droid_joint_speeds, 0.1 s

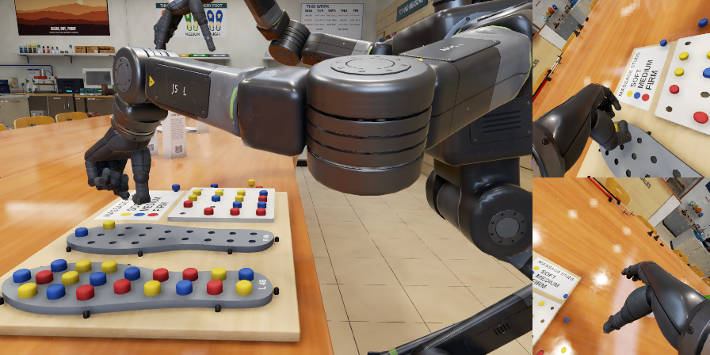R joints 112 27 -64 86 -113 102 -129, 582 -117 323, 0 0 -100, 100 0 0, 96, tips 15 -12 123, 21 106 124, 4 106 125, -13 107 122, -28 104 102. L joints 79 47 -66 91 75 -62 1, 598 196 50, 0 0 -100, -78 63 0, 11, tips 18 -28 106, 18 -66 108, 6 -43 74, -10 -40 66, -21 -39 60. Torso joints 180. Camera 346 770 230, 6 -97 -22, -100 -6 1

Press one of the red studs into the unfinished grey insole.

[0.00, 0.00, 0.00, 0.00, 0.00, 0.00, 0.00, 0.00, 0.000, 0.000, 0.000, 0.000, 0.000, 0.000, 0.000, 0.000, 0.000, 0.000, 0.000, 0.000, 0.000, 0.000, 0.000, -0.02, -0.10, -0.08, 0.53, -0.38, -0.11, 0.69, 0.88, 0.000, 0.000, 0.000, 0.000, 0.000, 0.000, 0.000, 0.000, 0.000, 0.000, 0.000, 0.000, 0.000, 0.000, 0.000, 0.001]
